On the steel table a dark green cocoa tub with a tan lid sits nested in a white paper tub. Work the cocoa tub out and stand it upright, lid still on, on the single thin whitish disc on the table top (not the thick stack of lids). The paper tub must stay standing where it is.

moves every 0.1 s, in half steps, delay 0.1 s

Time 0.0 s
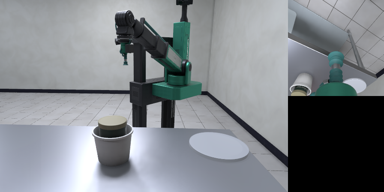C515 R479521472500600500574500567040e491482492

hold
R500500484
R500500458
R499500428
R497502407
R498502397
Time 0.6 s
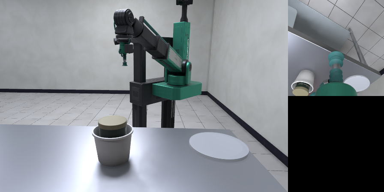C515 R479521459500600500574500567040e490481479

R498502389
R498504389
R496504393
R496506391
R498508389
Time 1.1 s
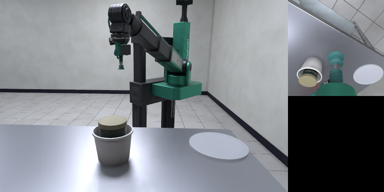C515 R478522430500600500574500567040e488481451

R498510393
R498510393
R496514391
R498518395
R498520393
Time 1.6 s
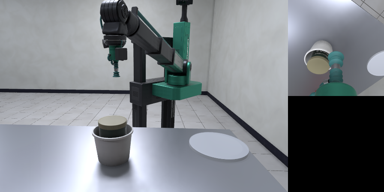C515 R478526401500600500574500567040e487484423

R498526395
R497532401
R499538409
R498538432
R500532458
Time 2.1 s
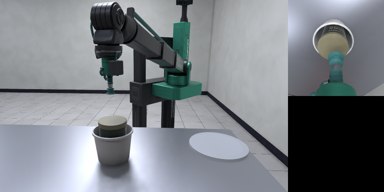C515 R477535377500600500574500567040e485491400

R500520478
hold
hold
R500500502
R500500500500500500460
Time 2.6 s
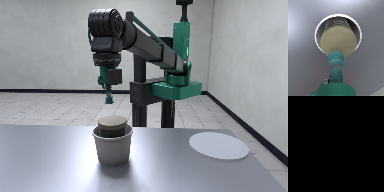C515 R477537374500600500574500567040e485493397

R504516498
R510538497
R513550495
R508548497
R502536500
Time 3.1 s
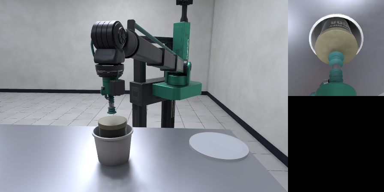C515 R479546373500600500574500567000e487502396

R500526500
R500514500
hold
hold
R500500500
R500494500
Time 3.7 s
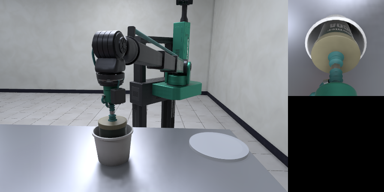C515 R479549373500600500574500567000e487504397

R500480500
R500462500
R502442500
R500428500
R500420500
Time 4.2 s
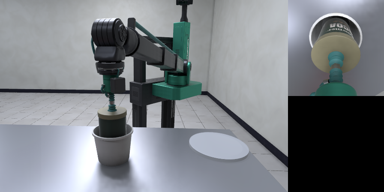C515 R479538373500600500574500567000e487495396

R500420500
R500436500
R500448500
R500472500
hold
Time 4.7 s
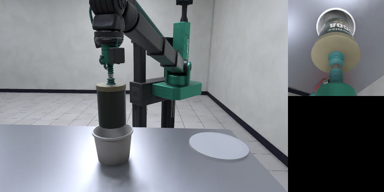C515 R479523373500600500574500567000e487481396

hold
R524498504
R549498511
R577498515
R591498519
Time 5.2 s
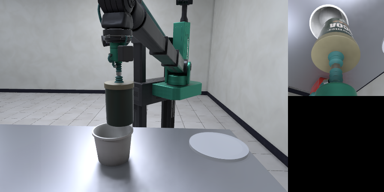C515 R488524375500600500574500567000e496481398

R602498522
R610500523
R612502523
R610506523
R608510522
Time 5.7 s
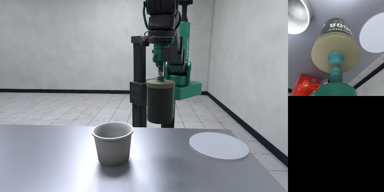C515 R517524381500600500574500567000e522482405

R608516522
R611522521
R607528520
R602538522
R596548521
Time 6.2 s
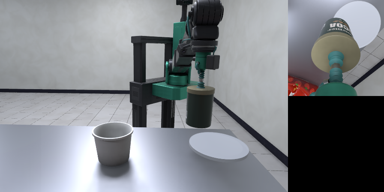C515 R545532387500600500574500567000e547489411

R577554515
R555558509
R528550505
R512540503
R504528502
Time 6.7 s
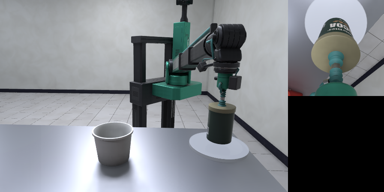C515 R558545389500600500574500567000e558501414

R502518500
R500508500
hold
hold
R500504500500500500530
hold
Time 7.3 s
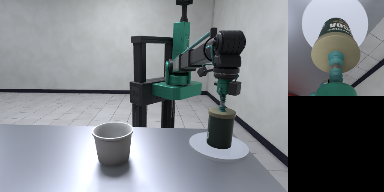C515 R558547389500600500574500567000e558503414

R500502498
R500498498
R500486500
R500468502
R500444500
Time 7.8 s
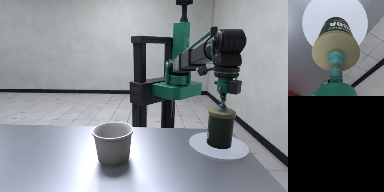C515 R558545389500600500574500567040e558501414

R500422500
R500414500
R500420500
R500440500
R500462500
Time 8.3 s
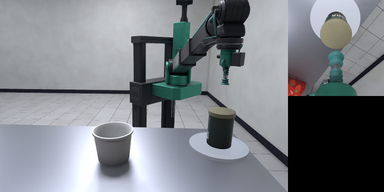C515 R558525389500600500574500567040e558483413

R500480500
hold
hold
hold
hold
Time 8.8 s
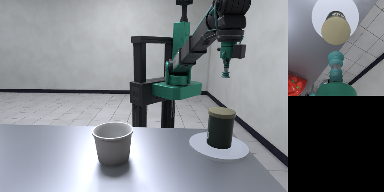C515 R558522389500600500574500567040e558481413

hold
hold
hold
hold
hold
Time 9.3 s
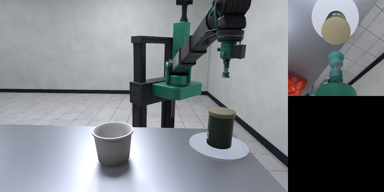C515 R558523389500600500574500567040e558481413

done
